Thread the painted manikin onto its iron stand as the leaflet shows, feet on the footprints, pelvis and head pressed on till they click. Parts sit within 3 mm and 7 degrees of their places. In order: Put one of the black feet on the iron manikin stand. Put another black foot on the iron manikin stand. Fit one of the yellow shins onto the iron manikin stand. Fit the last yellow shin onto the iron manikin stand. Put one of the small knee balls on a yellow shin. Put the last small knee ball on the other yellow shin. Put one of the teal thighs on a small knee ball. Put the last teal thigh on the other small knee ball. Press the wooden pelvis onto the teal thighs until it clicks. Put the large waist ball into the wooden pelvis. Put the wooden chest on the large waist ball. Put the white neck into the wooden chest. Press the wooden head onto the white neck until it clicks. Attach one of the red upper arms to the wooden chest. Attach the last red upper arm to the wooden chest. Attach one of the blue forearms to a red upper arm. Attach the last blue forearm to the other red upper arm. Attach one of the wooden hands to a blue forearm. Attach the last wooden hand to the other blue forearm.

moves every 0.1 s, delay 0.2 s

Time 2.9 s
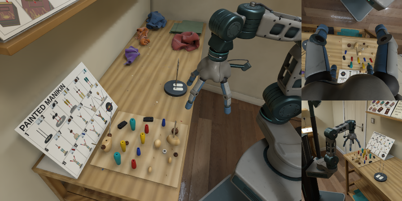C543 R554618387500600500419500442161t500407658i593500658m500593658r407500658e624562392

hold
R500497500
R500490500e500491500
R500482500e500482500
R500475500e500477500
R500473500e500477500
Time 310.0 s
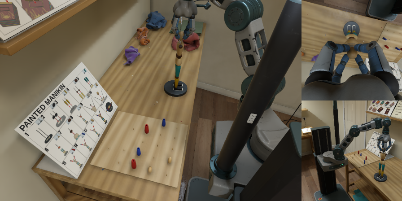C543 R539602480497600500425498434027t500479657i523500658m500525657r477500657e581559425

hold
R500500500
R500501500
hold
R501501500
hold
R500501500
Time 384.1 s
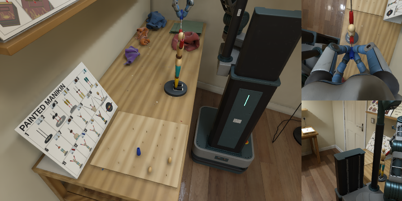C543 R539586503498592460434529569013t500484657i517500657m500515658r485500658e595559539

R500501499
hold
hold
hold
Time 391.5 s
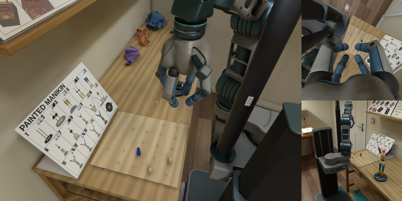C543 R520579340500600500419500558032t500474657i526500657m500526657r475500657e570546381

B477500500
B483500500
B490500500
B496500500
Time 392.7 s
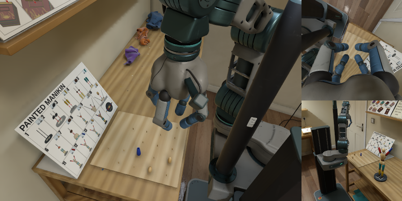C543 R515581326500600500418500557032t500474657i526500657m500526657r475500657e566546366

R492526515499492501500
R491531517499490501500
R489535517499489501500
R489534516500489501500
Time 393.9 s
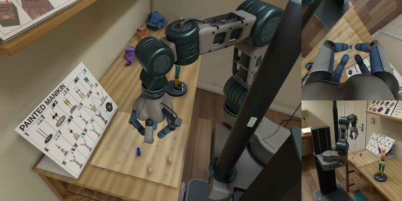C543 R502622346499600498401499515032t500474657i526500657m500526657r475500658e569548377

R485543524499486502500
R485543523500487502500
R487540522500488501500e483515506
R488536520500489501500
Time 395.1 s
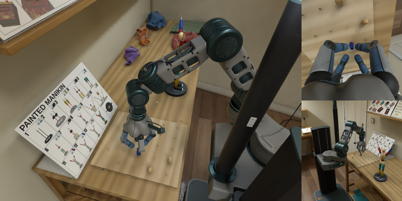C543 R489668367498600495404497473033t500474657i526500657m500526657r475500658e550561381

R500518499
R501517499
R500513499
R500509500
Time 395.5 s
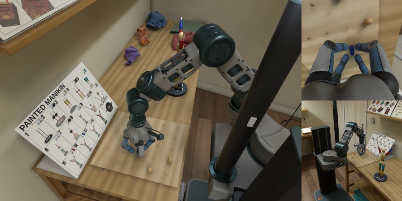C543 R489677367498600495404496474033t500474657i526500657m500526657r475500658e545566380

R499504500
hold
hold
hold
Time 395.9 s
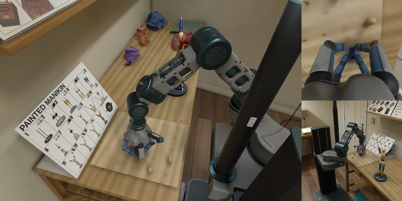C543 R489680367497600495404496474033t500474657i526500657m500526657r475500658e544567380

hold
Rt500505500i496500500m500496500r505500500
hold
Rt500505500i496500500m500496500r505500500
Rt500505500i496500500m500495500r505500500
Rt500505500i496500500r505500500
Rt500505500i496500500m500495500r505500500
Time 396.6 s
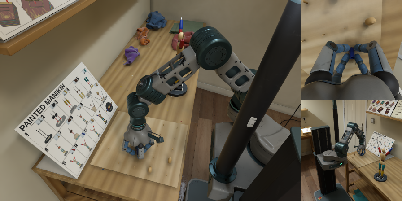C543 R489679367497600495404496474025t500479658i522500657m500522657r479500658e544567380

Rt500505500i496500500m500495500r505500500
Rt500505500i496500500m500495500r505500500
Rt500500499i498500501m500501500r501500500
Rt500504498i496500498m500495497r505500497
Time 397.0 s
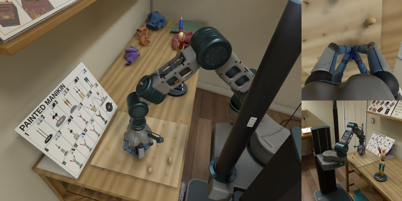C543 R489679367497600495404496474015t500484658i518500657m500518658r484500658e544567380

hold
hold
hold
Ri496500498
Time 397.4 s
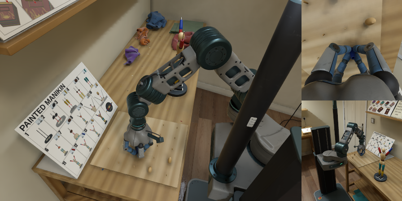C543 R489679367497600495404496474014t500485658i518500658m500517657r485500658e544567380

hold
hold
R499500499
hold
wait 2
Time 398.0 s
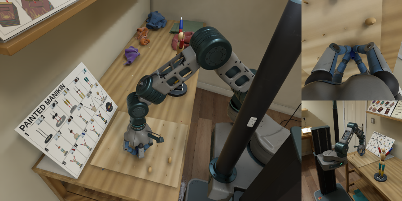C543 R489680367497600495404496474014t500485658i518500657m500517657r485500657e544567380

R500497500
R499494500
R500491499
R501489499
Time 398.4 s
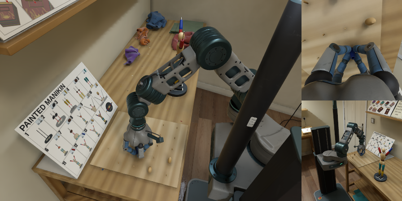C543 R489679367497600495404496474014t500485658i518500657m500517657r485500657e544567380

R502489500500499500500
R503491503
R503490506500499500500
R505488508500498500500
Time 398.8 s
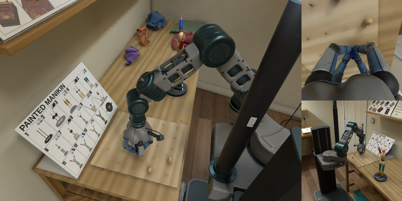C543 R489675366497600495404496473014t500485658i518500657m500517657r485500657e547564380

R508483511500497499500
R510477514501496499500
R511471517501496500500
R513466519501495500500
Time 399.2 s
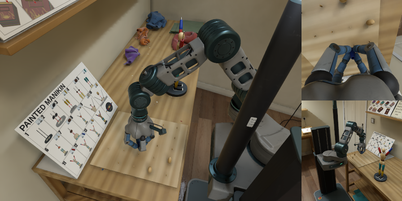C543 R492668370498600495405497470014t500485658i518500657m500517657r485500657e552560383

R514463521500494499500
R515463521500494499500
R515462520501494499500
R516461520501494499500
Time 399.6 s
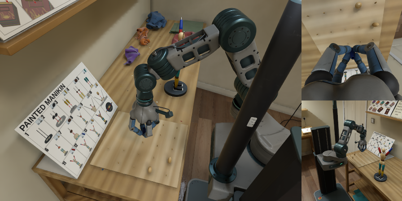C543 R497654379498600496407497462013t500485658i518500657m500517657r485500657e563554387

R515460519501494499500
R515460519501494499500
R515460520501494499500
R515459522501494500500
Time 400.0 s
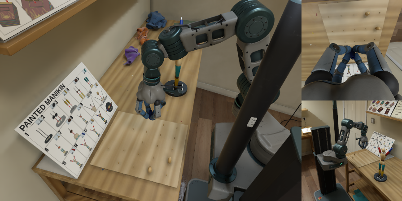C543 R503639386499600497411497455013t500485658i518500657m500517657r485500657e572551390

R516460523501494499500
R516462522501494499500
R514464521501494499500
R514466520501494499500
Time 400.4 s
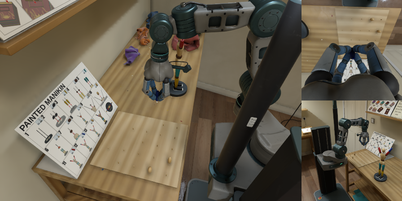C543 R509622395499600498415498447013t500485658i518500657m500517657r485500657e581548392

R511473515500495499500
R507481510500497500500
R505485508501498500500i495501497r503501498
R504488507e496497495
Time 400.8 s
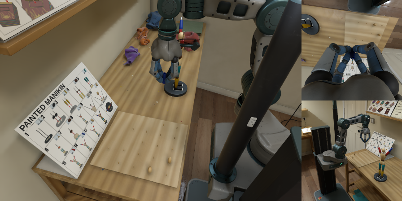C543 R515608403500600499420499440013t500485658i518500657m500517657r485500657e586547393

R503492504500499499500e493496489
hold
hold
R502499500
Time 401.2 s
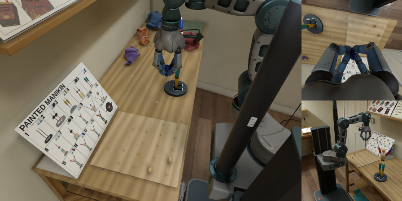C543 R517603406499600499421499438013t500485658i517500657m500517657r485500657e586546391

hold
R500499501
R502498504501500500500e502502509
R503496506e505505516
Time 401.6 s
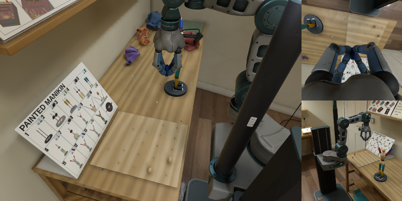C543 R517603406500600499421500438013t500485658i517500657m500517657r485500657e586546390

R506495509502499500500
R508493511503499500500
R509490516505499500500t500504498i496501498r503501499
R512487521505499500500
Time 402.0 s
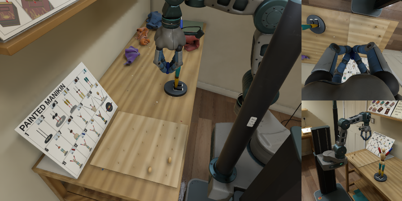C543 R519600409500600502422501437013t500485658i517500657m500518657r485500657e587548396

R514485523505499500500
R514484524506499499500
R514484525507499499500e503505508
R513485525507499499500
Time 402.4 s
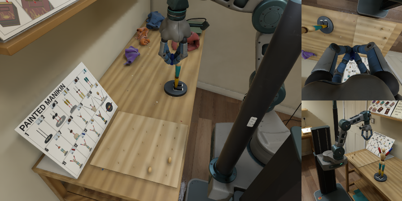C543 R523596417500600509423505437013t500486658i517500656m500518657r485500657e588548398

R513485524507499499500
R512485525507499499500t500503498i496501499r504501499
R512485525507499499500i496501499r504501499
R514486525507500500500i496501499r504501499
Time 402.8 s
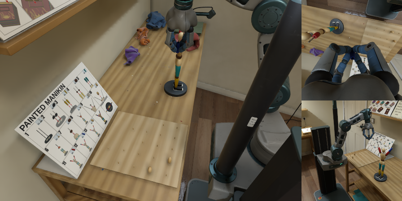C543 R529588429501598520424514436013t500486658i517500656m500518657r485500657e590550402

R513487523506500500500i496501498r503501498
R511488521506499499500i496501498r503501499
R509490521507499499500i496501498r503501498
R506493520507499500500i496501498r503501499
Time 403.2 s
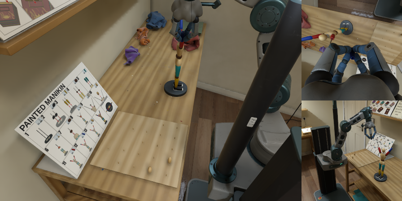C543 R534582440501596529425520437013t500485657i517500657m500518657r485500657e591550404

R505497519506500500500i496501498r504501498
R503499518505500500500i496501498r503501499
R502500516505500501500t500503499i496501498r504501498
R501500513505500501500i496502498r503501498
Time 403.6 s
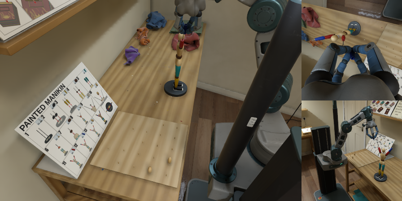C543 R537580447501593536425525438013t500485657i517500657m500518657r485500657e590551407

R501501510505500500500i496502498r504501498
R500502507i496502498r503501499
R500503504502500500500i496502498r503501499
R501503503i496502498r503501499
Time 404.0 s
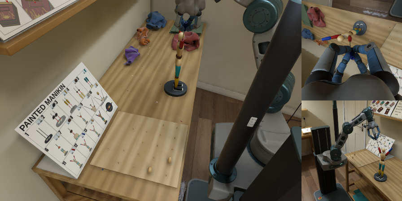C543 R537580453500590543425529440013t500485657i517500657m500518657r485500657e589553410

R501502501i496502499r504501499
Ri496502499r504501499
Ri496502498r504501498
Ri496502498r504501498
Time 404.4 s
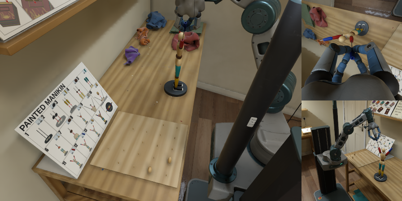C543 R537581455500590545425530441013t500485657i517500657m500518657r485500658e588554411

R501501500i496502498r503501498
R501502501i496502498r503501498
R502503502500499501500i496502498r503501498
R502503502i496502498r504501499
R501503502i496502498r504501499
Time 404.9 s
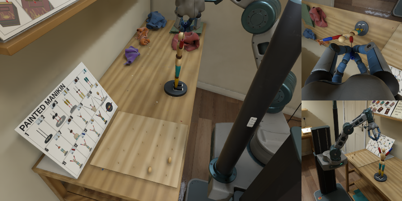C543 R538582455500590544425530441013t500485657i517500657m500518657r485500657e588554411

R500503502i496502498r504501499e500506503
R500504502i496502498r504501498
R501505502i496502498r504501498
R500505503i496502498r504501498
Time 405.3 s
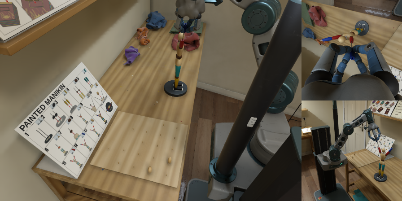C543 R538583456499590544426529440013t500485657i517500657m500518657r485500658e589556412

R499506503i496502498r503501498
R500506503i496502498r503502498e500509503
R501505503t500502499i496502498r504502498
R501503502i496502499r504502499
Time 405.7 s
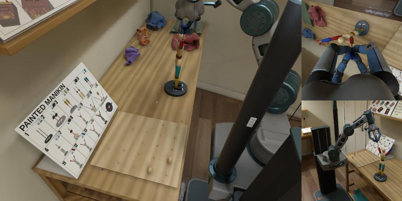C543 R538585457499590544426529440013t500485657i517500657m500518657r485500658e589558413

R500502501i496502499r504502499
R499501500i496502499r504502499
Ri496502498r504502498
Ri496502498m500494498r504502498
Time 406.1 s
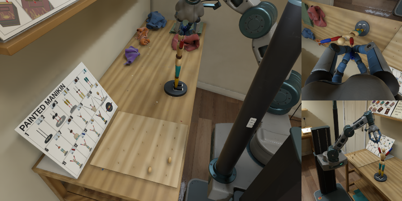C543 R538587458499590544426529440014t500485657i518500657m500518657r485500658e589560413

Ri496502498m500495498r503501498
Rt500501499i498501499m500497499r502501499
Rt500499500i501500500m500501500r499500500
Rt500498500i503500500m500503500r498500500
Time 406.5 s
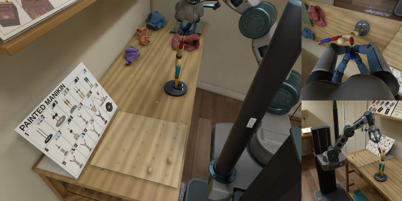C543 R538587458499590544426529440014t500485657i517500657m500518657r485500658e589560414

Rt500496500i505500500m500505500r495500500
Rt500490500i509500500m500509500r489500500
Ri506500500m500506500r491500500
Rt500494500i503500500m500503500
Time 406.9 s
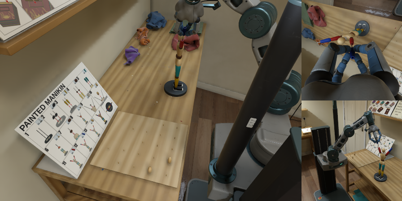C543 R538587458499590544426529440018t500483657i520500657m500520658r483500658e589560414

hold
hold
R500497499
R500493498500501499500
R500490495
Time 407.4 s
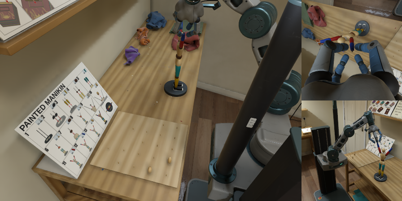C543 R538587458499590544426529440032t500475657i525500657m500526658r474500658e589560414

R499490493499501498500
R500492492498501499500
R499495490497500500500
R500496486495501500500
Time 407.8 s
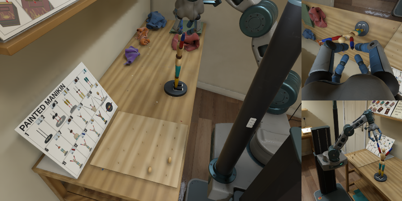C543 R538583456501590544425530441032t500475657i525500657m500525658r474500658e588558412

R499497481493501500500
R497500478493501501500
R497503476493501501500
R496508477493501501500
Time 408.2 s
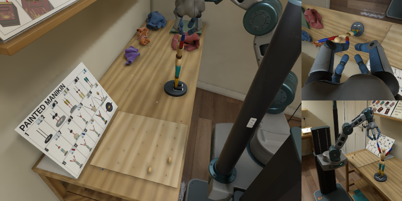C543 R537582450502593537425526440032t500475657i525500657m500525658r474500658e590555409

R494514478494501501500
R493518478495502500500
R493520475495502500500
R491523470494502501500
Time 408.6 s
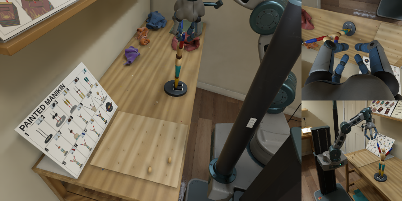C543 R535585440501596529423519439032t500475657i525500657m500525658r474500658e592553405

R489526465494502501500
R488529462493502501500
R487530461493502501500
R487530461493502501500
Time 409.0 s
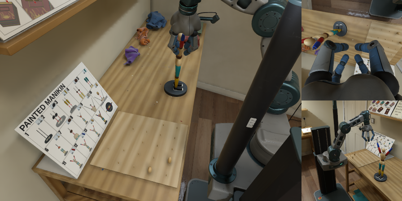C543 R532595427501598522421514440032t500475657i525500657m500525658r474500658e592553403

R487530462492502501500
R487530464492502500500
R487529466493502500500e492516491
R488527467494502501500
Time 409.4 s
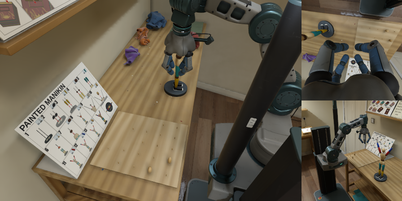C543 R526607410500599512419508442032t500475657i525500657m500525658r474500658e588558400

R490525467494503501500
R489525469495502501500
R489526470496502501500
R489526471
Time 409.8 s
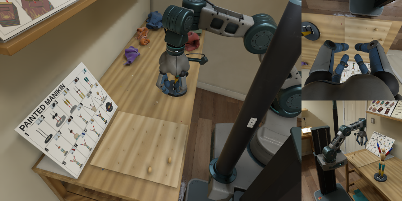C543 R521620394501600503417502445032t500475657i525500657m500525658r474500658e583566395

R489527472498501501500
R487530472499502500500
R486531470499502500500
R485531466499502501500
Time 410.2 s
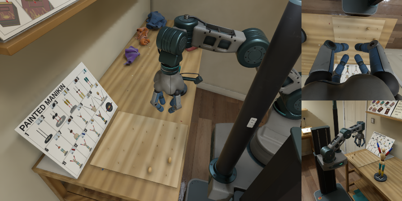C543 R517631383500600500416500446032t500475657i525500657m500525658r474500658e580574391

R484532464
R485533465500502501500
R485533466499502501500
R486530468499502501500
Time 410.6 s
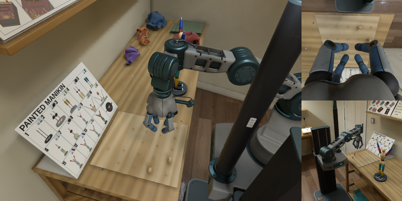C543 R510644369500600499414499448032t500475657i525500657m500525658r474500658e573587384

R488526471
R490523475500501501500
R492522480499502501500
R493523484
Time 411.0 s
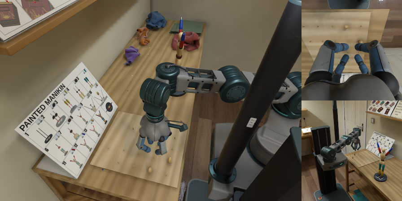C543 R505657356500600498413499451032t500475657i525500657m500525658r474500658e567600378

R495524488
R496523492
R498521496
R499519498
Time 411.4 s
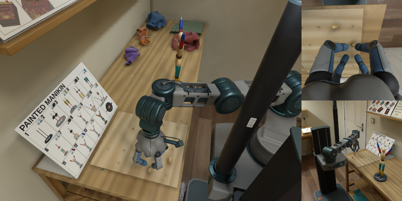C543 R502667348500600497412498452032t500475657i525500657m500525658r474500658e564610375

R499516498e509516494
R499515498e517511488
R500514499e514509489
R500512500500500500500
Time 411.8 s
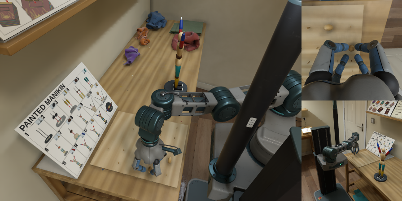C543 R501675347499600497412498452032t500475657i525500657m500525658r474500658e564618374

R499508501
R500504500
R500501500
hold
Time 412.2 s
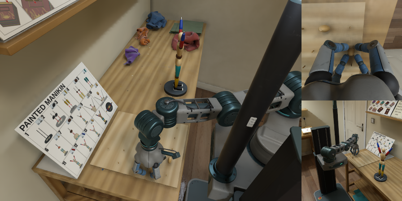C543 R501680347500600497412499452032t500475657i525500657m500525658r474500658e567620371

hold
hold
hold
R501500500
hold
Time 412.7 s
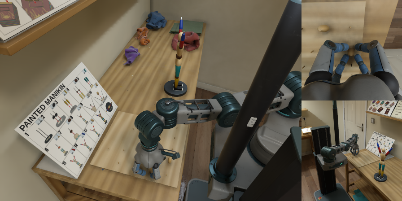C543 R501681347500600497412498452032t500475657i525500657m500525658r474500658e568621371

R501500500
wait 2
R501500501t500502499i497500499m500496498r504500498
Rt500503499i496500499m500495498r506500498
R501501501t500501500i498500500m500497499r503500499
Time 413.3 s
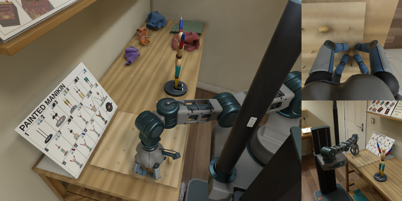C543 R501681347500600497412498452032t500475657i525500657m500525658r474500658e568621371

Rt500502499i498500499m500497499r503500499
R500500500i498500499r502500499
Rt500499501i501500501m500502501r498500501
Rt500502501i498500501m500499501r502500501
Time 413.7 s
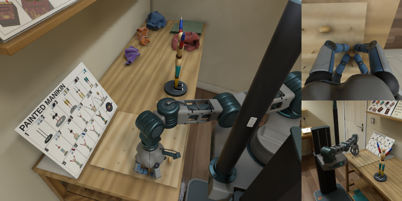C543 R501681347500600497412498452025t500477656i522500656m500521656r479500656e568622371

hold
Rt500504500i496500501m500497501r503500501
Rt500504500i496500500m500497500r504500500
Rt500504500i496500500m500496500r504500500
Rt500504500i495500500m500496500r505500500
Rt500505500i495500500m500496500r502500500
